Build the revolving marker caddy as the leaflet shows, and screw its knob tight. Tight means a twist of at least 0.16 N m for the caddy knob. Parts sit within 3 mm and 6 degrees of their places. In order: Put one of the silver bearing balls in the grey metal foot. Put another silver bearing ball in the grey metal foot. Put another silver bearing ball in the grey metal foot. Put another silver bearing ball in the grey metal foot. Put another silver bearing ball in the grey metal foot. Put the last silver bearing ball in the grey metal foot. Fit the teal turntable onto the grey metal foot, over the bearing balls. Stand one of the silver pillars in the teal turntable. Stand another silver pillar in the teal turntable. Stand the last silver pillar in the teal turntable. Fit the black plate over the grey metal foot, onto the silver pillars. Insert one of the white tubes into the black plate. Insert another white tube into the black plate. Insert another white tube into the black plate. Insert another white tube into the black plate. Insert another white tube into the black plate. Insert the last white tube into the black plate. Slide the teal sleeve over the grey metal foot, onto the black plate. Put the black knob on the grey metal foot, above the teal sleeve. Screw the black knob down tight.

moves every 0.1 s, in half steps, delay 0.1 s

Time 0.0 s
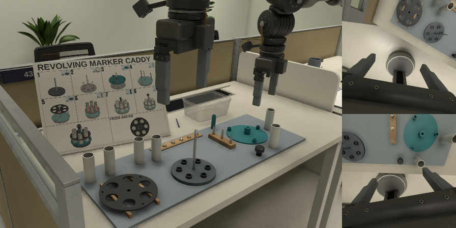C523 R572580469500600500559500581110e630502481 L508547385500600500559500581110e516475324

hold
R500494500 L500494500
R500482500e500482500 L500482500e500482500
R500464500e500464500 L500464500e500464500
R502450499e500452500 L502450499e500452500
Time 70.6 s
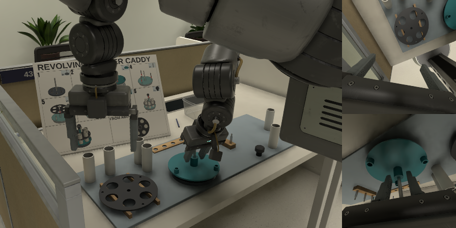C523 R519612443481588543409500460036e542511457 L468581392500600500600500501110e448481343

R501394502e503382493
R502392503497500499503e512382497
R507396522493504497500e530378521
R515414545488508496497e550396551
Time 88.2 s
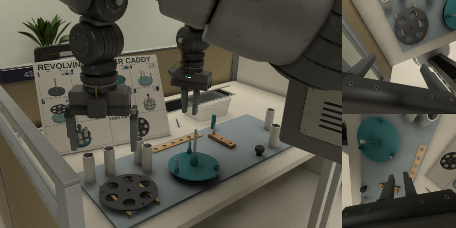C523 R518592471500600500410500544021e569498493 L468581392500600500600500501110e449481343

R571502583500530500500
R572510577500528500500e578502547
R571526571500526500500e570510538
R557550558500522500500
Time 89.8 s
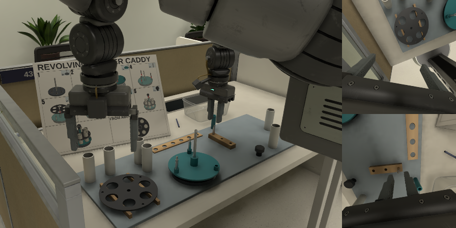C523 R540611497500600500429500570025e592511507 L468581392500600500600500501110e448481343

R501538497
R500540500
R502538499
R502530499
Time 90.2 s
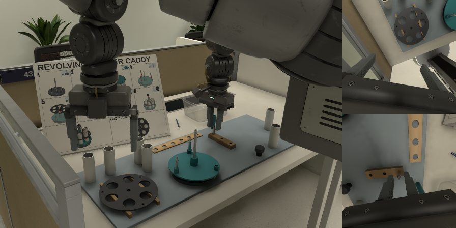C523 R541618497500600500429500570025e591515507 L468581392500600500600500501110e448481343

R502518499
R500506500500500500500
R500500500
R500500500500500500474
hold
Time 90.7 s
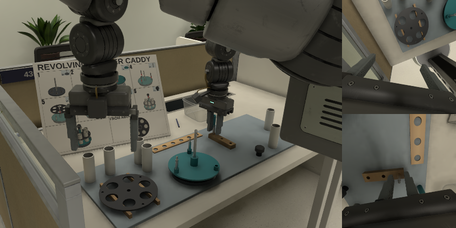C523 R541621496500600500429500570025e590518506 L468581392500600500600500501110e448481343

hold
hold
hold
hold
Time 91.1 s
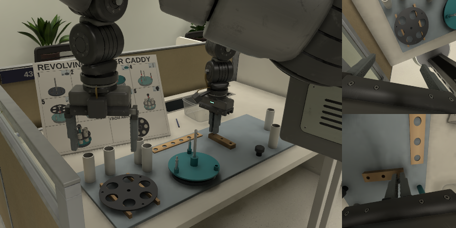C523 R541621496500600500429500570006e590518506 L468581392500600500600500501110e448481343

R500496500
R500484500
R501466497e498472504
R498440487500504500500
R496424469499508498500
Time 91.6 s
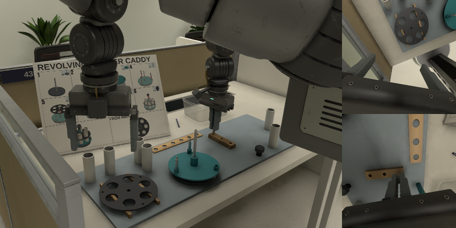C523 R541617496500600500429500570006e591516507 L468581392500600500600500501110e448481343

R494436439499514498500
R492464412499522498500
R491486396500526500500
R490496390500526500500e449506474
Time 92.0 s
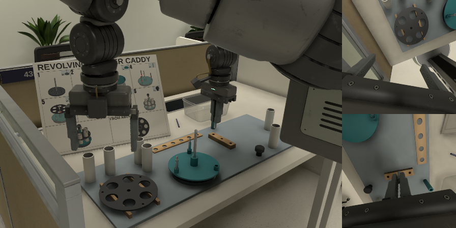C523 R539606482500600500438500578006e589509506 L469581392500600500600500501110e448481343

R490500390500526500500
R491500388499528498500
R491500391497528499500e431506454
R489500392498528501500e427490447
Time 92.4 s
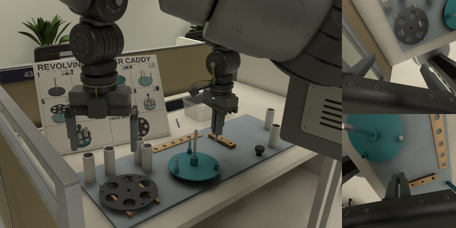C523 R537606460500600500454500589006e577511500 L468581392500600500600500501110e448481343

R491504396500526500500e429500444
R493510402500524500500e437514444
R494516430500518500500
R496520462500510500500
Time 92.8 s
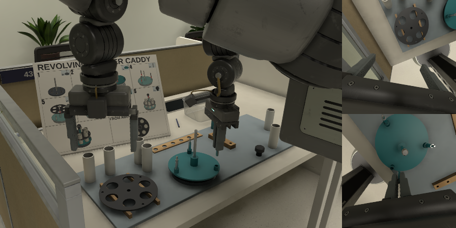C523 R535607438500600500471500596006e561513486 L468581392500600500600500501110e448481343

R498514487
R499506496
R500500500498500501500
hold
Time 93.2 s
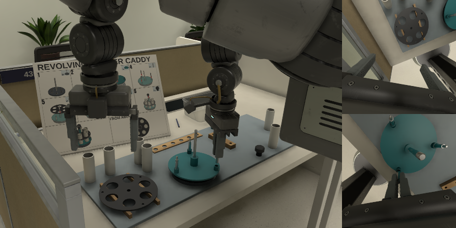C523 R535609436500600500473500596006e560514485 L468581392500600500600500501110e448481343

hold
R500500500
R500504500
R499508498
R499510498
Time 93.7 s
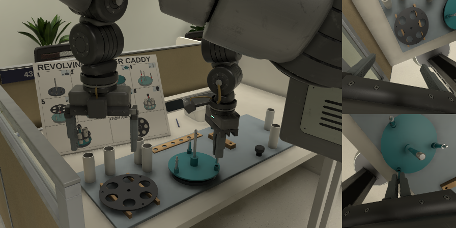C523 R535610436500600500473500596006e560515485 L468581392500600500600500501110e448481343

R501510497
R502512499
R500512500
R500512500
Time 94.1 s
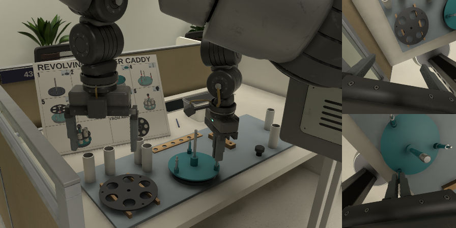C523 R535612436500600500473500596006e560517484 L468581392500600500600500501110e448481343

R500510500
R500510500
R500508500
hold
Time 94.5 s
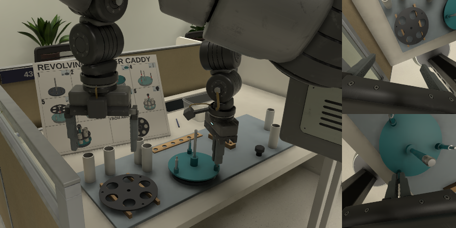C523 R535614436500600500473500596006e560519484 L468581392500600500600500501110e448481343

hold
hold
hold
R501500502500500500514 L506500513500506500476
R501500502500500500511 L510500527500514500500
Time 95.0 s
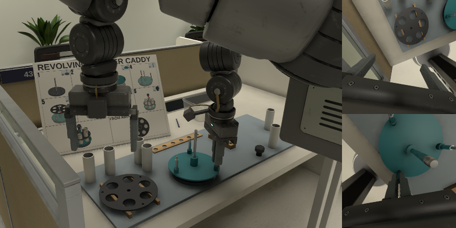C523 R535615436500600500473500596006e560519484 L468581392500600500600500501110e448481343

L520504549500526500500
L526512565500532500500
L527534571501536502500
L524558566501534502500
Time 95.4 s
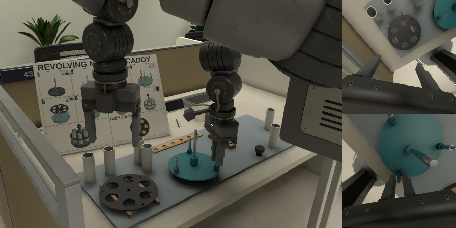C523 R535615436500600500473500596017e560519484 L473583403500600500598500482086e450481353

L520586549500526500500e513560571
R499498498 L513602530500516500500
R499486498 L507608517501510502500e502596532
R500470500 L504602514503506501500
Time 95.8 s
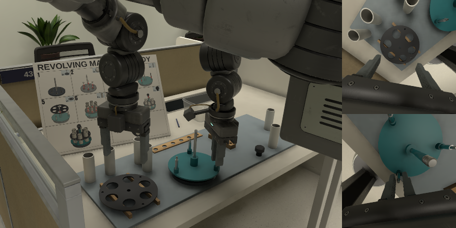C523 R535614436500600500473500596017e560519484 L476601412500600499594500466086e453493367

R503446505 L504582509502504499500
R505426511500502500500e504420509 L503552508500504500500
R514414524500504500500e515396516 L502526503
R521410536500506500505e532398527
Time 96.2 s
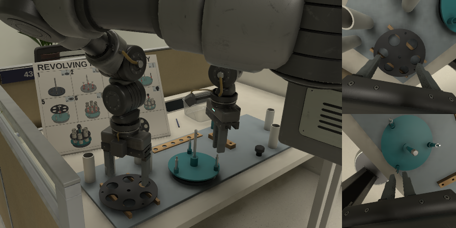C523 R536603438500600500474500597017e561511486 L477615414500600499593499463086e454508371

R529412548500508500500e552420540
R531418558500508500500
R538438573501510497500
R543456584501512497506
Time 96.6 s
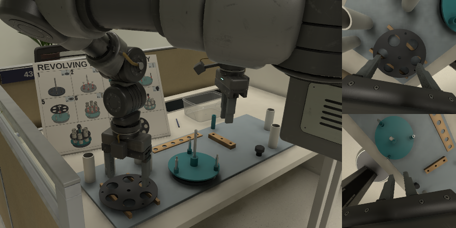C523 R542585448499600500479500598022e570493493 L477616414500600500593500463086e454508372

R547476589499512498500
R550490591500514500505
R553498595500514500500e597496542
R551500596500514500505
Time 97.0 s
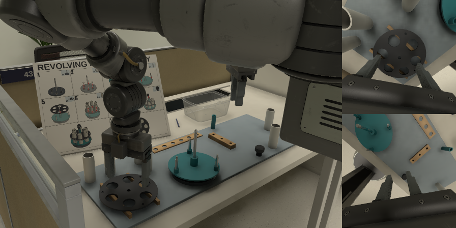C523 R551581466500600500488500599033e589488504 L477616414500600500593500463086e454508372

R548500591502514499500
R546500585502512499500
R536500565502508499500
R524500544500506500500
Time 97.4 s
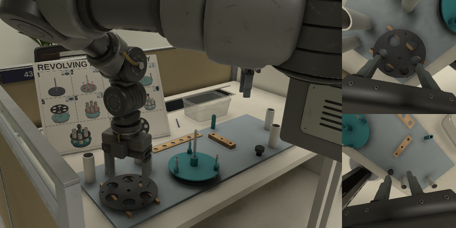C523 R561581485500600500497500600038e608489511 L477616414500600500593500463086e454508372

R510500519
R503500505500502500504
hold
hold
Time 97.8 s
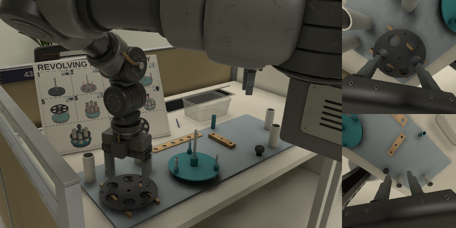C523 R563581488500600499499501600039e614489512 L477616414500600500593500463086e454508372

hold
hold
L502510499
L502520499
R500500500500500500503 L502530499
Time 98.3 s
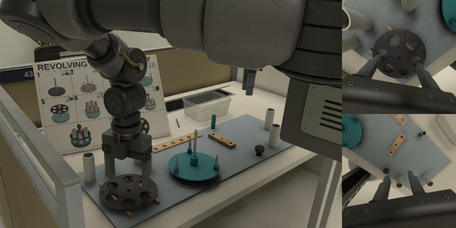C523 R563581488500600500499500600042e614489512 L477617414500600500593500463086e454509372

L500532500e501536497
R500500500500500500495 L500530500e498542489
L500524500
L500514500
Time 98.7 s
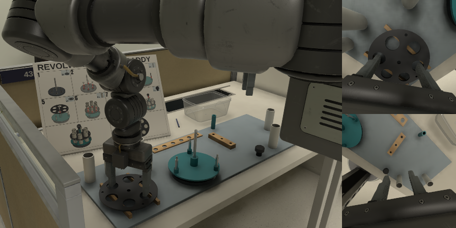C523 R563581488500600500499501600044e614489512 L477623414500600500593500463086e454515371

L502506499501500502500
hold
R500498500 L500498500500500500476
hold
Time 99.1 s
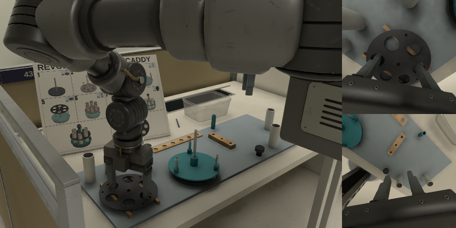C523 R563581488500600499499501600040e614489512 L477624414500600500593500463086e455517371

hold
hold
L500498500
L502484499
L503464501500498500490
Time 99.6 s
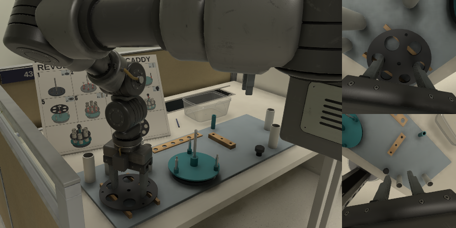C523 R563581488500600500499500600040e614489512 L477624414500600500593500463070e454517371

L513436508500496500500
L524412515500492500500
L532398520500490500500
L536398522500488500500e511428517
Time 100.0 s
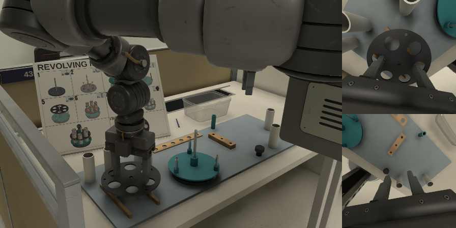C523 R563581488500600500499500600040e614489512 L479612415500600500594501466070e454510371

L544406531500484500500e523432531
L557418539499480498500
R500500500 L575442549499474498500
L587466555500470500500
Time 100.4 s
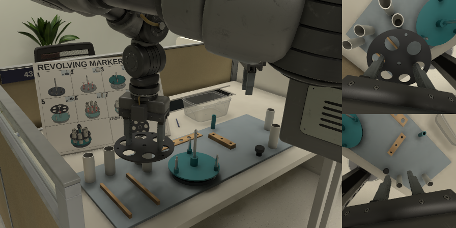C523 R563581488500600500499500600040e614489512 L488593421500600500597500476069e458496376

L596486562500468500500
L594496563500468500500e566506579
L592500559500468500500e571508575
L583502553500470500500e569506565
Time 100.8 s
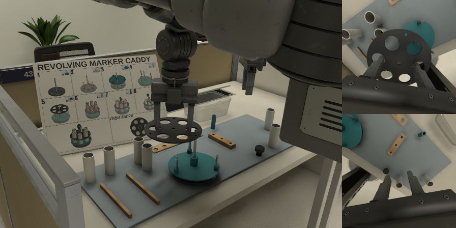C523 R563581488500600500499500600040e614489512 L507589433500600500600500498069e470496392

L560510537502480499500e547516543
L536516522502488499500e528516525
L513514508e511512509
Le505506504
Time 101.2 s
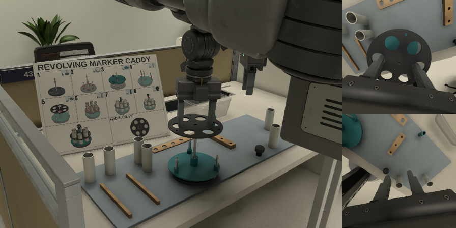C523 R563581489500600499499501600040e614489512 L520590442500600500599500514069e480498402

hold
hold
hold
L499504498500502500500
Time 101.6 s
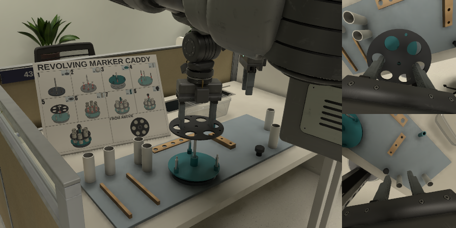C523 R563581488500600500499500600040e614489512 L520591442500600500599500515069e481499402

L498508497
L498510497
L499510498
L500512500
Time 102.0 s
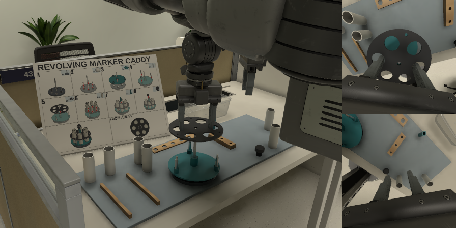C523 R563581488500600500499500600040e614489512 L520593442500600500599500514069e480500402

L502512499
L502512499
L500512500
L500512500
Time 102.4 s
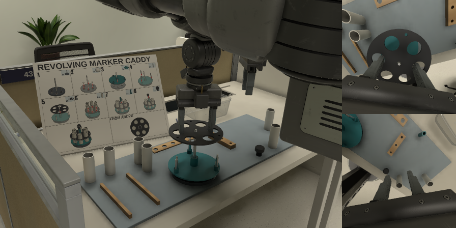C523 R563581488500600500499500600040e614489512 L520595442500600500599500514069e480502402

L500512500
L500512500
L500512500
L500510500
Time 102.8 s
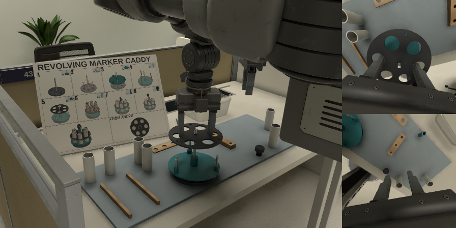C523 R563581488500600500499500600040e614489512 L520598442500600500599500514069e481504403

L500510500
L500512500
L500512500
L500512500
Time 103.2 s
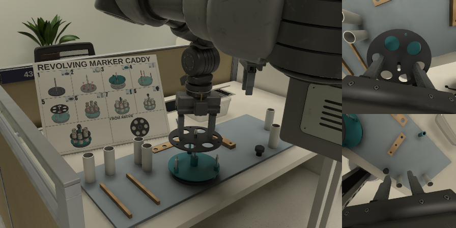C523 R563581488500600500499500600040e614489512 L520600442500600500599500514069e481506403

L499512498
L501512497
L500510500
L500510500
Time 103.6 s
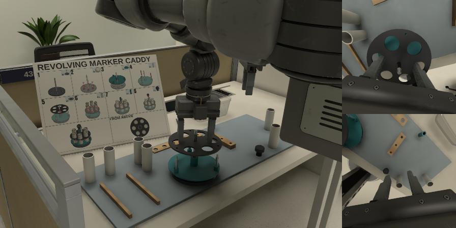C523 R563581488500600500499500600040e614489512 L520603442500600500599500514069e481508403

L500512500
L500512500
L500512500
L500512500
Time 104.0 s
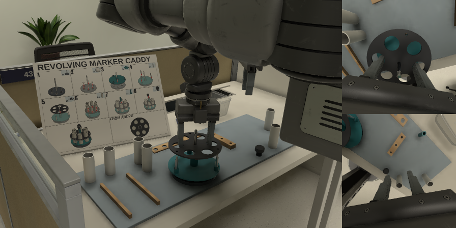C523 R563581488500600500499500600040e614489512 L520605442500600500599500514069e481510403

L502512499
L500510500
L500510500
L500512500
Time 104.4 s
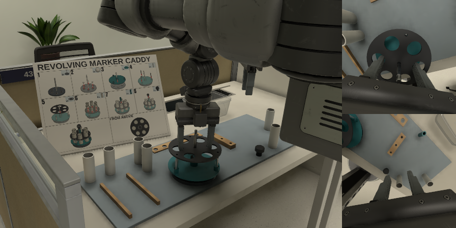C523 R563581488500600500499500600040e614489512 L520608442500600500599500514069e482512403

L502512499
L499510498
L499508498
hold
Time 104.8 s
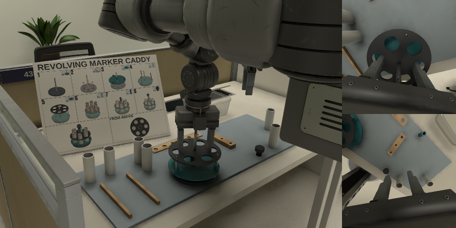C523 R563581488500600500499500600040e614489512 L520610442500600500599500514069e482513403

hold
hold
hold
hold
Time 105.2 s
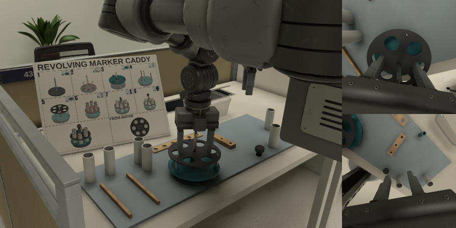C523 R563581488500600500499500600040e614489512 L520611442500600500599500514069e482514403

L500502500500502500514
L500502500500502500513
L500500500500500500500
hold
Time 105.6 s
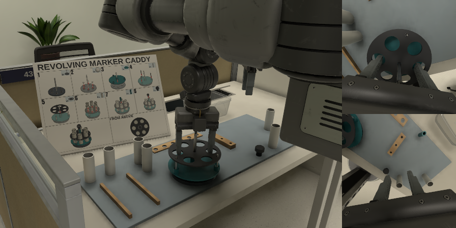C523 R563581488500600500499500600040e614489512 L520611442500600500599500513083e482514403

L500496500
L500486500
L498470501500500500496
L488448510e494456499
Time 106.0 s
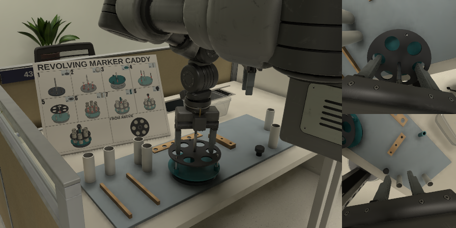C523 R563581488500600500499501600040e614489512 L520610442500600500599500513082e482513403

L469434523500502500490e492440496
L443448540
L423476546500502500488
L407496530500502500500
